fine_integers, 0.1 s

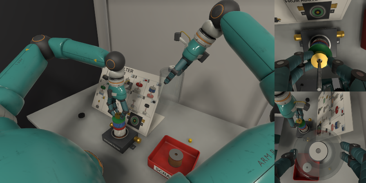R 517 -122 338, 3 50 -86, 100 -5 1, 82, tips 0 -53 145, 12 47 147, -12 46 147. L 411 62 155, -1 0 -100, -25 -97 1, 23, tips 0 20 145, 12 -21 146, -12 -19 146. Base. Camera 0 -261 563, 76 43 -50, 49 -87 0
51734,-12239,33817,-19803,-18852,-5427,8210,0,-5281,14542,1152,4659,14650,-1152,4619,14663,41090,6247,15463,31105,-4032,-225,2281,0,2002,14522,1151,-2099,14632,-1152,-1880,14634,0,0,0

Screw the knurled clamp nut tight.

51770,-12214,33702,-19800,-18848,-5398,6725,0,-3307,14478,1151,3206,14551,-1151,3068,14563,41190,6219,15538,29016,-11809,-97,794,0,45,13700,1152,-488,14065,-1152,-336,14050,8,-9,1
